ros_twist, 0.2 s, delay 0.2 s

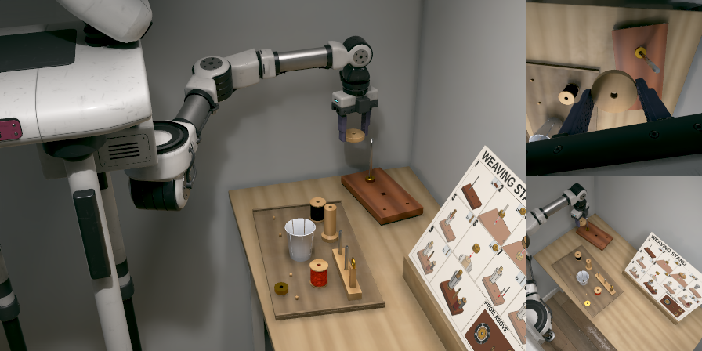R 757 332 1032, -1 0 -100, 97 26 -1, 57. Base. Camera 223 -1185 1857, 16 85 -51, 98 -21 -4

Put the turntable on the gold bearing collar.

twist: {linear: {x: 0.103, y: 0.037, z: -0.017}, angular: {x: 0.00, y: 0.00, z: 0.00}}
gripper: {position: 0.052}
cmd_vel: {linear: {x: 0.000, y: 0.000}, angular: {z: 0.00}}
